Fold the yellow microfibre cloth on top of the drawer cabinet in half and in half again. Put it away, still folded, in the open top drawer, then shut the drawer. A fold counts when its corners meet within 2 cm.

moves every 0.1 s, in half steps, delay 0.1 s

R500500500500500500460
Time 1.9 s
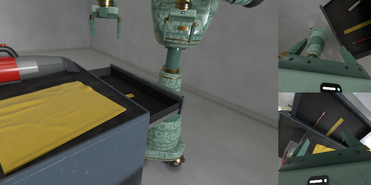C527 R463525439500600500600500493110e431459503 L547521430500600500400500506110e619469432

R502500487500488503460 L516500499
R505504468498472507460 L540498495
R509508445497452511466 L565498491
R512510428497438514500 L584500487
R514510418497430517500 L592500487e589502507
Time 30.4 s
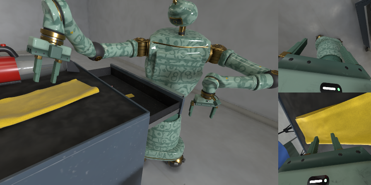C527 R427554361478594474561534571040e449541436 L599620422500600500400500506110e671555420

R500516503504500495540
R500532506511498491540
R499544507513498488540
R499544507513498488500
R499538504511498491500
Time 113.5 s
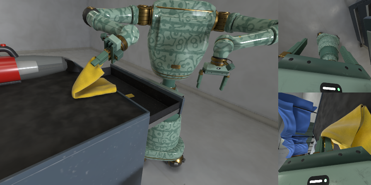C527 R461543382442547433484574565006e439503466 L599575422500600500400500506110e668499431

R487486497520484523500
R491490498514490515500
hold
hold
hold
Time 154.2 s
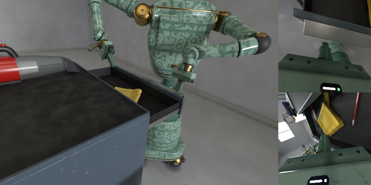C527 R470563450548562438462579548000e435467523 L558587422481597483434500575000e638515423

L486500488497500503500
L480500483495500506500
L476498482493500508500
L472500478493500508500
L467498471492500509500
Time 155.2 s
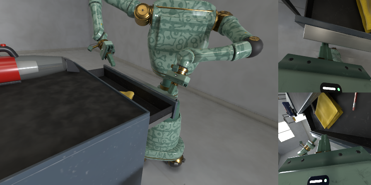C527 R471563450548562438462579548000e435467523 L544587410470591473434500575000e631520424

L441498452486500517500
L444498451487500515500
L443498450487500515500
L443498450486500517500
L443496450486500517500
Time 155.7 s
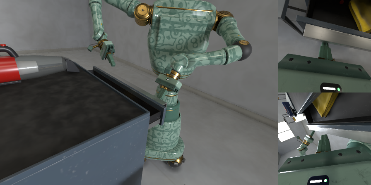C527 R471563450548562438462579548000e435467523 L528587395456581462434500575000e621525426

L449496455485500514500
L453496459487500512500
L465496470491500511500
L474496478493500508500
L480496483496500505500
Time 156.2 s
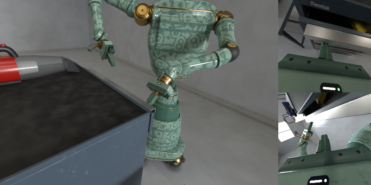C527 R470563450548562438462579548000e435467523 L515587384447571453434500575000e611529429

L483496486496500505500
L483496486496500505500
L482496484496500505500
L482496484496500505500
L482496487496500505500
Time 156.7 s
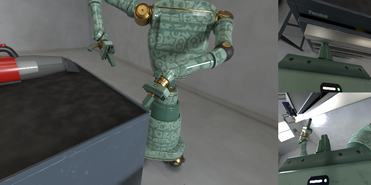C527 R470563450548562438462579548000e435467523 L510587380444567451434500575000e605529431

L485496490496500505500
L488496492
L495498496
hold
hold
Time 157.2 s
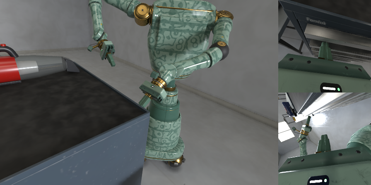C527 R470563450548562438462579548000e435467523 L506587377443565450434500575000e601529432

hold
hold
hold
R505498504500500500540 L514500512500500500540e521500492
R509496508500500500540 L527498524500500500540
R514496512500500500540 L545490537503500497540
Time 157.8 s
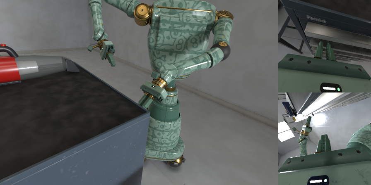C527 R471563451548562438462579548015e435467523 L508587379443565450434500575027e602529432

R515496513500500500525 L556484549507500492515
R517496514 L566476558511500488500
R515496513 L569472560513500485500e569476478
R514496512 L562472554513500485500e557470481
R511496509 L550478543511500488500e539474486
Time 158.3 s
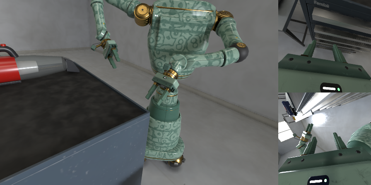C527 R475562454548562438462579548055e436467526 L524581392449573455434501575055e621528427

R506498505 L527488524507500492500
L511496509
hold
L500500500
hold
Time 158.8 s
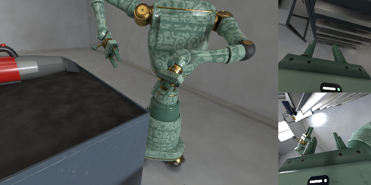C527 R476561455548562438462579548055e436466527 L529579396452577458434501575055e626524425

hold
hold
hold
hold
hold
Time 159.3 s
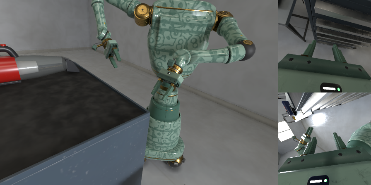C527 R476561455548562438462579548055e436466527 L529579396452577458434501575055e626524425

hold
hold
hold
hold
hold
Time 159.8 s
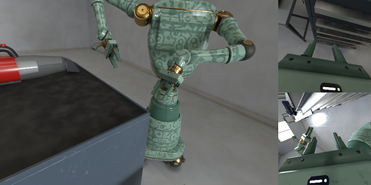C527 R476561455548562438462579548055e436466527 L529579396452577458434501575055e626524425

done
